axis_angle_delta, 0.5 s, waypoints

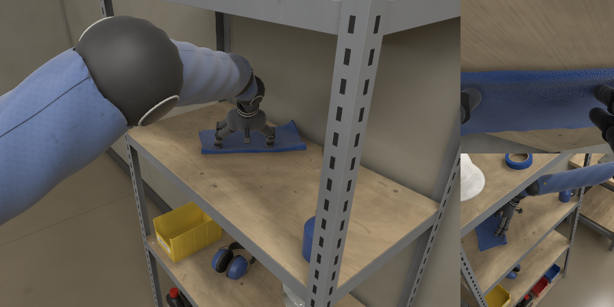R 967 -719 29, 55 11 -83, -10 99 6, 130, tips 0 -78 176, 15 75 178, -15 75 178. Camera -25 -826 557, 86 13 -50, 14 -99 -2

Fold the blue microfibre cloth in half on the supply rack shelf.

position: -0.4 2.2 -0.2; rotation: 0.70 0.71 0.03 0.1; gripper: 13.0; thumb: 0.0 0.1 0.1; index: 0.0 0.2 0.0; middle: 0.0 0.0 0.0
